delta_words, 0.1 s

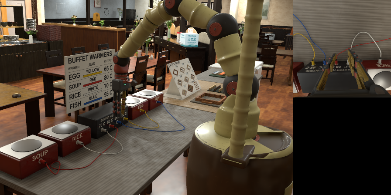R -115 522 1490, 0 100 -1, -48 -1 -87, 42. Base. Camera 674, 1 28 96, 100 -4 0

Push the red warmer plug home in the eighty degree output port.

R left 13 down 21 away 30 tipaway 0 close 11 B500500500
